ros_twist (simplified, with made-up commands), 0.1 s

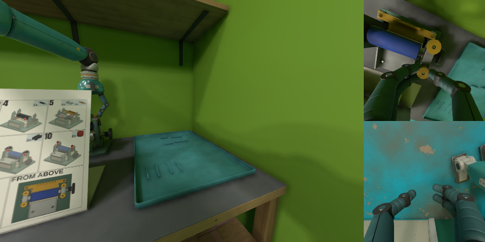R -83 -336 347, 0 0 -100, 34 94 0, 33, tips 0 -26 146, 12 24 147, -12 24 147. L 266 720 972, 0 0 -100, 100 -6 0, 13, tips 0 16 144, 12 -15 146, -12 -15 146. Base. Head 46 11. Camera 170 67 1045, 68 70 -19, 72 -70 0

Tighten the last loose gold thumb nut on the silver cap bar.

right_twist: {linear: {x: 0.000, y: 0.000, z: 0.000}, angular: {x: 0.00, y: 0.00, z: 0.00}}
right_gripper: {position: 0.033}
right_thumb: {thumb_x: 0.000, thumb_y: 0.000, thumb_z: 0.000}
right_index: {index_x: 0.000, index_y: 0.000, index_z: 0.000}
right_middle: {middle_x: 0.000, middle_y: 0.000, middle_z: 0.000}
left_twist: {linear: {x: 0.000, y: 0.000, z: 0.000}, angular: {x: -0.01, y: 0.01, z: -0.09}}
left_gripper: {position: 0.000}
left_thumb: {thumb_x: 0.000, thumb_y: 0.000, thumb_z: 0.000}
left_index: {index_x: 0.000, index_y: 0.000, index_z: 0.000}
left_middle: {middle_x: 0.000, middle_y: 0.000, middle_z: 0.000}
cmd_vel: {linear: {x: 0.000, y: 0.000}, angular: {z: 0.00}}
head: {pan: 0.00, tilt: 0.00}
